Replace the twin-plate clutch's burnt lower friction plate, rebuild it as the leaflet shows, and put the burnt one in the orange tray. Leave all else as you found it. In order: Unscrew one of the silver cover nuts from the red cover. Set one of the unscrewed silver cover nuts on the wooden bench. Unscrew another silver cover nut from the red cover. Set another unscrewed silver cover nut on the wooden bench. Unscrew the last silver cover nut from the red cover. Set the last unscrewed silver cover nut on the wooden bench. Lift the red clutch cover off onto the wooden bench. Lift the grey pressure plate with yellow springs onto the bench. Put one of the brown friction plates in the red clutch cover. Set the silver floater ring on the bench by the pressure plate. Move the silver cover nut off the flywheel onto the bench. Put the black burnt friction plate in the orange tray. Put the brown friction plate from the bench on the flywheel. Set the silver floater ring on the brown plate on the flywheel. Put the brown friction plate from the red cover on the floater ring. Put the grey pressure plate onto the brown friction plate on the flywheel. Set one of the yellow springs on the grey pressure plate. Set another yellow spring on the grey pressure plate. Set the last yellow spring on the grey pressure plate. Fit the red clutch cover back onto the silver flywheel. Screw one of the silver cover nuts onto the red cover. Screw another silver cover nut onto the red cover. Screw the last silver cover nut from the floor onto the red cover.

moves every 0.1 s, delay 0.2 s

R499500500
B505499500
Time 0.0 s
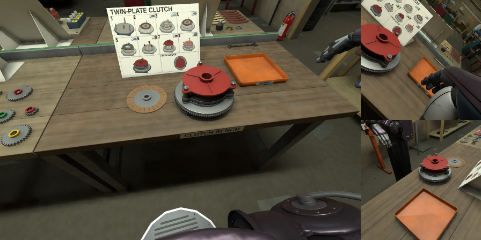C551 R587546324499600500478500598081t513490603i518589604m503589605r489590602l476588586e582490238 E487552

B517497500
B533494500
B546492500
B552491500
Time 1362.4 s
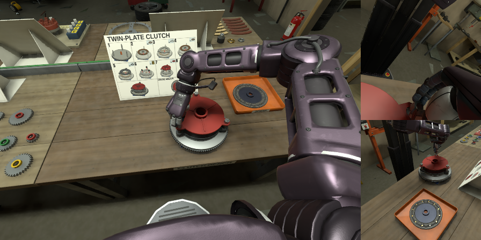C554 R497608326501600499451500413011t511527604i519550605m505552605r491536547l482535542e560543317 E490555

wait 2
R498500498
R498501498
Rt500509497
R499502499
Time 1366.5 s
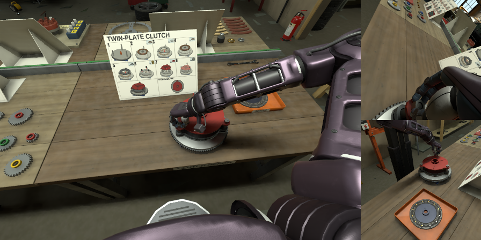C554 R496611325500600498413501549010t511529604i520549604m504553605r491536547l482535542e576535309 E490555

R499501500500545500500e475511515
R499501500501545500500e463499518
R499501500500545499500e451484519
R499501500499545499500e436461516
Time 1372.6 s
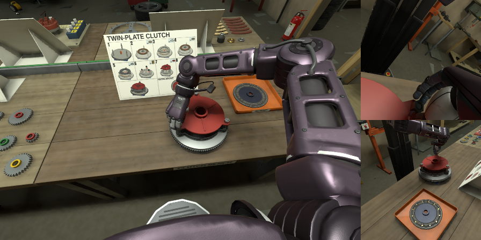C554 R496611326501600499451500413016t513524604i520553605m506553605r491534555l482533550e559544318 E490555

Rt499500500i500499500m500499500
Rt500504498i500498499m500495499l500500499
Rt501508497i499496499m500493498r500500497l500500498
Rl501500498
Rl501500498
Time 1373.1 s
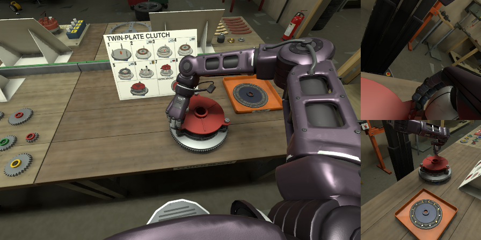C554 R496611326501600499451500413012t513526604i520550605m505552606r491534555l482533550e559544318 E490555

Rt500508498r500500498l501501498
R499499499500505500500i500497499m499494498r500500498
R499499499500521500500r500500498l500500498
R499500499500536500500e527493489
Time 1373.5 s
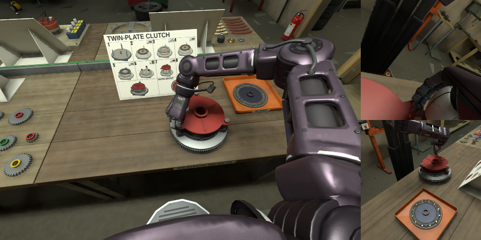C554 R496611325501600499449500414011t513527604i520549605m506552606r492534551l483533547e560544318 E490555

R500500498500543500500r500500498l500500498e529489487
R499499498500544500500t500509497i499497499m500493497r500501498e527485486
R499500499500545500500t501510497i499496499m500492497r500501498
R499500499500541500500t501511496i499496498m500492496l500501499e515481489
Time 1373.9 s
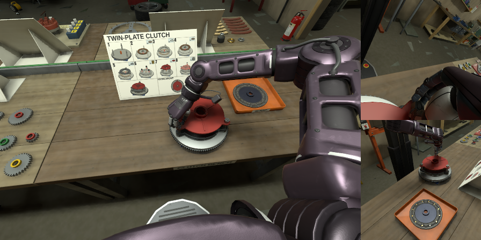C554 R496611325501600499415500447010t512527604i520548605m505552606r492534550l482533545e567542314 E490555

R499499499500530500500r500501499e506482493
R499500499500520500500m500491496r500501499l500501499e499481497
R499499499501515500500i499496499e493478499
R499499499501515499500t500507498i499498499m499493497r500501499l500501499e485472500
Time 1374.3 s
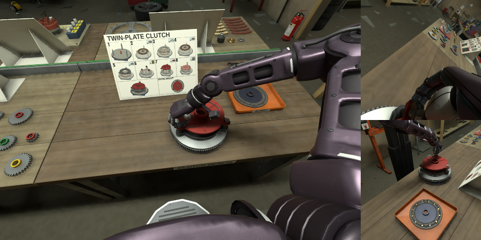C554 R496611325500600498400500498010t513528604i520548604m506552605r492535548l482534543e573533310 E490555

R500499499500515499500t500506499e482472500
R500500498499516499500i500498499e495489499
R499500498499520500500t500508498i500497499e518520497
R500500499500525500500t501509497i500496499m500492497e530541495
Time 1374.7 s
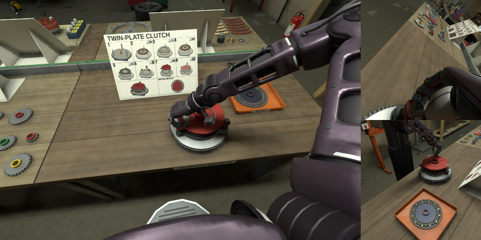C554 R496611325501600498402501518010t512527604i519548604m505552605r492536547l482535543e568524310 E490555

R501500500501529500500t502511496e524542496
R500500500501536499500m500490496e511535500
R499500500500542499500i499496499e499528505
R499500500500545500500e488521510
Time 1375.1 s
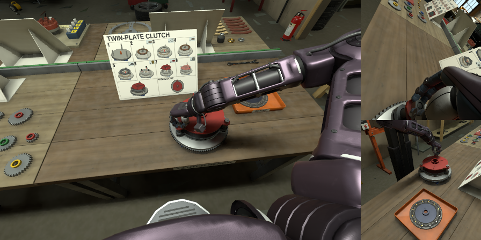C554 R496611325500600498417501555009t513529603i520548605m505553606r492536547l482535543e576539309 E490555

R499500500501545500500e476512515
R499500499501545499500e464499519
R499500499500544499500e452482519
R499500499499544499500e438459515
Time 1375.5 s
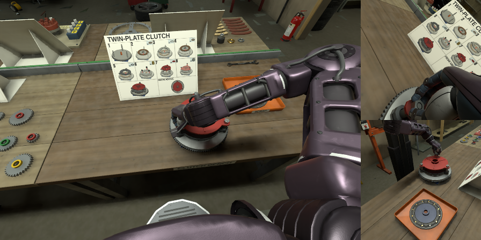C554 R495612325499600499458501591009t513528604i520548605m505552606r492536547l482535543e571544313 E490555

R500500499500545499500e429450508
R500500499500546499500e431456501
R500500499500542499500e445471496
R501499498500528499500e468486496
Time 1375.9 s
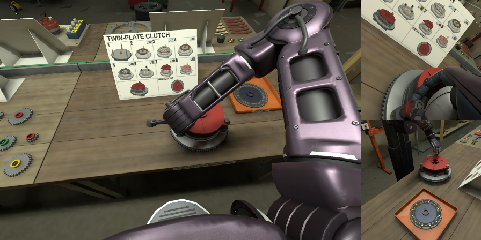C554 R496611326498600500527501596009t513528603i520548605m505552605r492536547l482535543e542527319 E490555

Re487495498
R500500498
hold
hold
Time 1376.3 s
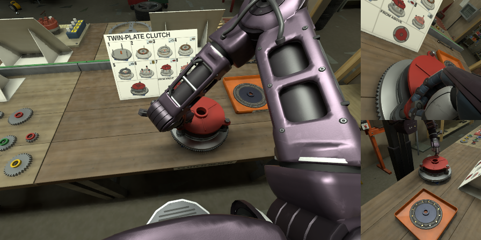C554 R496611326499600500549500587009t513528604i520548605m505552605r492536547l482535543e534523318 E490555

Rt500505499i499498499m500495498
Rt500499500i500499500m500499500
Rt500498500i500502500m500502500
Rt500496500i500504500m500504500
Rt500492500i501510500m500508499r500500501l500500501
Rt499494500i500511500r500500503l501497503
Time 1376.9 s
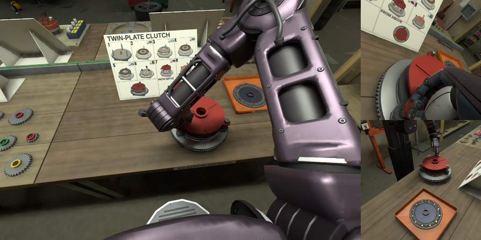C554 R496611326499600500549500587013t514526604i520550605m505553606r492536547l482535543e533523318 E490555

Rm500504500r500499503l500499503
Ri499503500r500498505l501498503
Ri499500500r500499503l500500504
Rt500499501i500499500m500499500r500500503
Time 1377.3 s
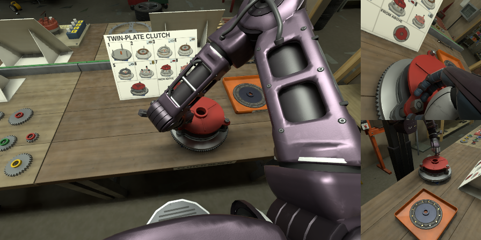C554 R496611326499600500549501587028t513520604i520561605m505560605r492535551l482533546e533523318 E490555

Rr500500502
Rl500500502
Rr500499502
R500499499500497500500
R500499500500478500500e509490497
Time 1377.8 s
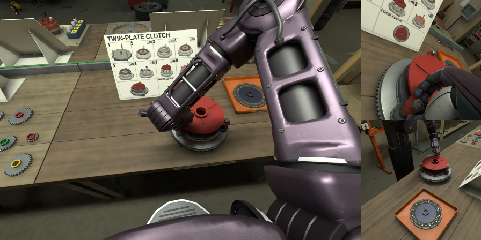C554 R496611326499600500549501587029t513519605i520560605m505559605r492534554l482533550e533523318 E490555

R500500500500458500500e522486495
R500499498500447500500e540494495
R500499497500446500500e563513496
R501500498500445501500e576527492
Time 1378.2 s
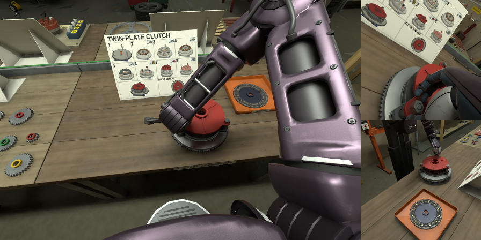C554 R496611326499600499503501600028t513519605i520560605m505559605r492534555l482533550e542520317 E490555

R501501500500445501500e573530486
R501500500500444501500e559523483
R500500500500447501500e536510486
R499499500500460501500e516499492
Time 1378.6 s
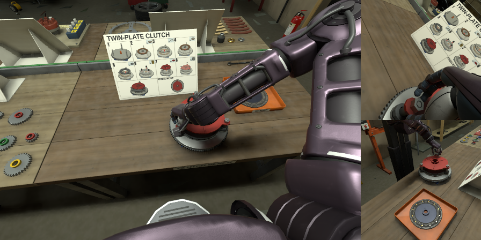C554 R496611325500600498439502579028t513519605i520560605m505559605r492534555l482533550e563527313 E490555

R498499501500475502500e501491496
R498499500500484501500e491484499
R499499500500486500500e485479501
R500499499500486500500e485481501
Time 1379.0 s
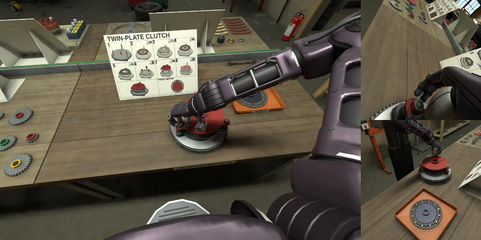C554 R496611325500600498407501537028t513519605i520560605m505559605r492534555l482533550e570527310 E490555

R500500499500486500500e490489501
R500500501500487500500e497499501
R499500501501483500500e511518501
R498500499500474500500e524542501
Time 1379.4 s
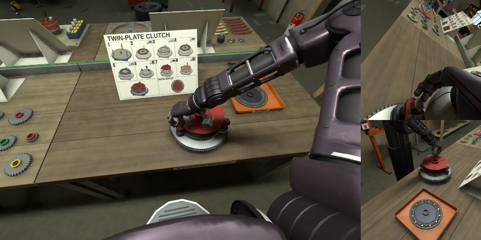C554 R496611326500600499402501521028t513519605i520560605m505559605r492534555l482533550e566522310 E490555

R500499498500466500500e522549501
R501498498499460501500e508542504
R500499499500453501500e491532509
R498499499500448500500e476521514
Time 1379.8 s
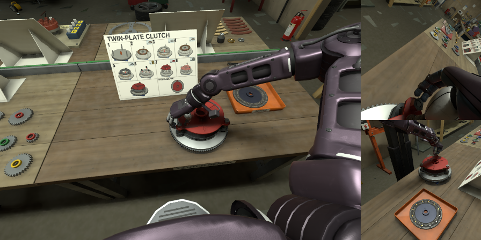C554 R496611326501600499403501475028t513519605i520560605m505559605r492534555l482533550e572538311 E490555

R498500498500444500500e465514517
R499499498500452500500e464504515
R499500499500473500500
hold
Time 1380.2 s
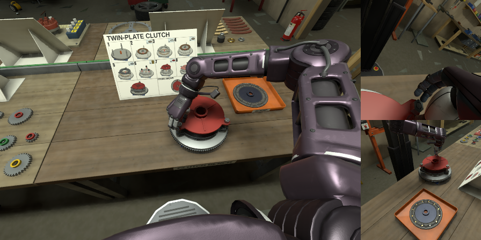C554 R496611325500600499444499417028t513519605i520560605m505559605r492534555l482533550e561545317 E490555

R501499499
hold
Rt500504500i500498500m500496500
Rt500506500i500490500m500495500
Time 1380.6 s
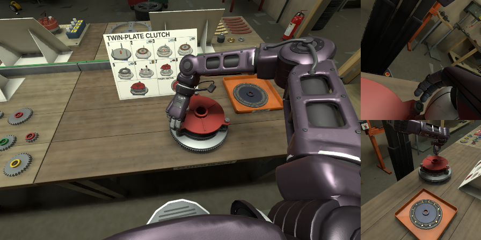C554 R497610326500600499450499413028t513519605i520560605m505559605r492534555l482533550e559544318 E490555

R499500499500499500500m500495500
Rt500505500i500496500m500495500
Ri499499500m500497500
Rt500505499i499498500m500498499r500500499l500500499
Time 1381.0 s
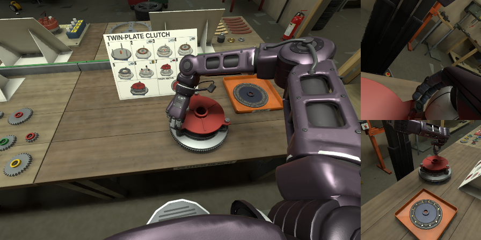C554 R497610326501600499451499413015t513525605i520551605m505554605r492534555l482533550e559544318 E490555

Rt501508497i499496499m500496498r500500498l500500498
Rt501508497r500500497l501500498
Rt500509497i500496498m500495498l501500498
Rt500508498i500496499m500494498r500500498l501500498
Rr500500498l500500498
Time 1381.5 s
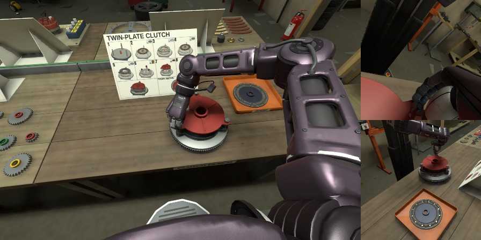C554 R497611326501600499451499413010t513528604i520549604m505553605r492534552l483533547e559544318 E490555

Rr500500498l500500498
hold
Rt500509497r500500498l500500498
R499499499501507500500r500500498
R499500499501523499500l500501498
R499500498500537499500t501509497r500501499e527493489
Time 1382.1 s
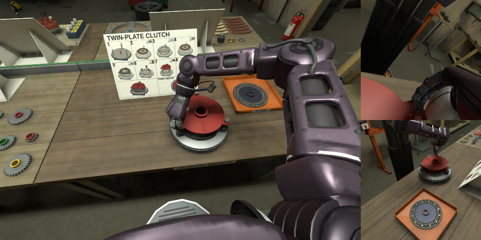C554 R497610326501600499448499414010t513528604i520549605m506552605r492533549l482533545e560544317 E490555

R499499498500543500500e529488487
R499499499500544500500t501510497i499496499m499493498r499501499l500501499e526485486
R499500499500544500500t501512496m499493497r499501499
R499500499500540500500i499495498e515481489
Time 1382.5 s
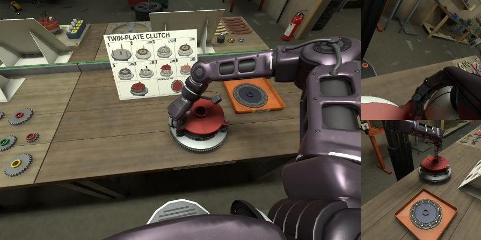C554 R496611325501600499411500455010t513528604i520549605m506553605r492534548l482534543e570540313 E490555

R499500499501529500500r500501499e506482494
R499500499500520500500t501511497r500501499e499481497
R499500500500516500500e492477499
R499500500500515500500e484471500
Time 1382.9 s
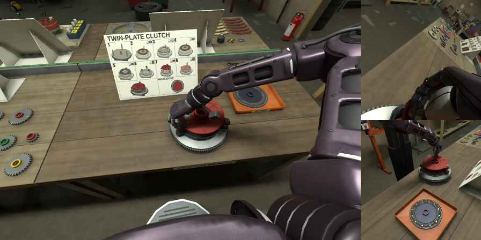C554 R496611325500600499400500495009t513529604i520548605m505552605r491535547l482535543e573535310 E490555

R500500500500515499500e483473500
R500500498499516499500e498493499
R499500498499520500500
R499500499500525500500
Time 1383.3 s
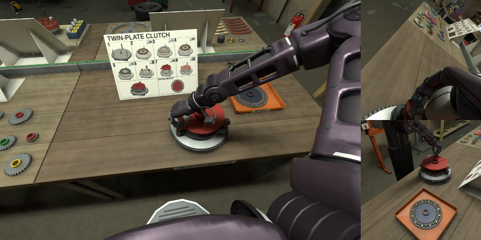C554 R496611325501600499401501517009t514529604i520549605m505553605r491536547l482535543e568524310 E490555

R500500500501528500500e523544496
R499500500501534499500e513539499
R499500500501541499500e500531504
R499500500501545500500e487521510
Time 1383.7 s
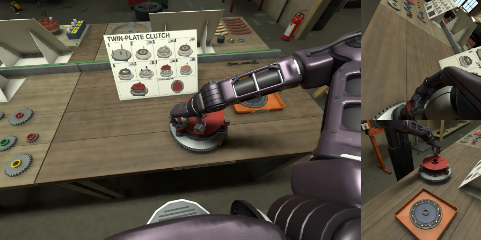C554 R496612325500600498417501555009t513529604i520548604m505553605r491536547l482535543e577540309 E490555

R499500500500545500500e475510515
R499500500500545500500e463499518
R499501500500544500500e451481519
R499501499500544499500e436457516
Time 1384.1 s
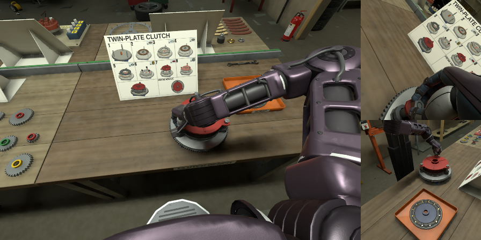C554 R496612325499600498458501591009t514529604i520549605m505553605r491536547l482535543e572545313 E490555

R499500500500545499500e427447509
R500500500500545499500t500508497r500501500e432456501
R500500500500542499500t500510496m500492497e446472497
R500500499500528499500t500509497m500493498e468486497
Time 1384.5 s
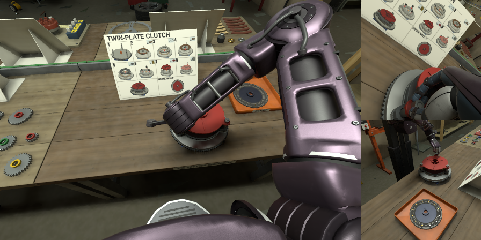C554 R496611326499600499526501596009t514529604i520548604m505553605r492536547l482535543e542527319 E490555

Rt500510497e488496498
Rm500493497
hold
hold
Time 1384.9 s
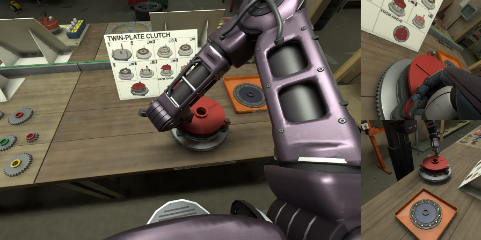C554 R496611326499600500549500587009t513529604i520548604m505552605r492536547l482535543e533523318 E490555

Rt500505499i499498500m500496499
Rt500500499i500500501m500500501
Rt500498500i500502500m500502500
Rt500496500i500504500m500504500
R500500499t499492500i500509499m500507499r500500501l500500501
Ri500510500r500497503l500498504
Ri500507500m500503500r500499504l500499503
